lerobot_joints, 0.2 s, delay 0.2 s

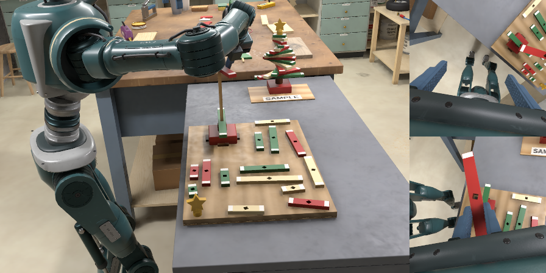R joints 105 59 -100 108 -58 64 -44, 441 -153 278, 2 58 -82, 100 -5 -2, 23. L joints 113 30 -75 95 -66 113 -107, 402 112 430, 0 0 -100, 0 -100 0, 110. Torso joints 465. Base. Camera -139 -1273 708, 36 81 -47, 90 -44 -7
{"right_j1.pos": 104.9, "right_j2.pos": 58.8, "right_j3.pos": -99.7, "right_j4.pos": 107.7, "right_j5.pos": -57.6, "right_j6.pos": 64.3, "right_j7.pos": -43.7, "right_grip.pos": 21, "left_j1.pos": 113.1, "left_j2.pos": 30.0, "left_j3.pos": -75.3, "left_j4.pos": 95.3, "left_j5.pos": -65.8, "left_j6.pos": 112.9, "left_j7.pos": -107.0, "left_grip.pos": 100, "t1.pos": 464.9, "forward.pos": 0.0, "left.pos": 0.0, "turn_left.pos": 0.0}

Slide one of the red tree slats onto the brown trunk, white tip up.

{"right_j1.pos": 101.2, "right_j2.pos": 58.8, "right_j3.pos": -100.9, "right_j4.pos": 108.0, "right_j5.pos": -60.1, "right_j6.pos": 60.9, "right_j7.pos": -45.1, "right_grip.pos": 12, "left_j1.pos": 113.1, "left_j2.pos": 30.0, "left_j3.pos": -75.3, "left_j4.pos": 95.2, "left_j5.pos": -65.8, "left_j6.pos": 112.9, "left_j7.pos": -107.0, "left_grip.pos": 100, "t1.pos": 464.9, "forward.pos": -0.1, "left.pos": 0.0, "turn_left.pos": 0.0}
